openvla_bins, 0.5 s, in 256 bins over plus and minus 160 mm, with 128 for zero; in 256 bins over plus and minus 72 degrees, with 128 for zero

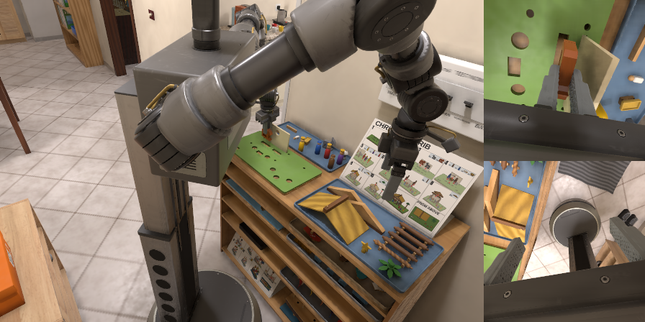R 348 44 725, -4 80 59, -34 55 -76, 110. L 124 -150 1482, 4 73 69, 80 -44 42, 15. Base. Camera 862, 4 -80 -59

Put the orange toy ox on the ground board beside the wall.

128 128 128 128 128 128 255 126 140 137 128 128 128 0 128 128 128
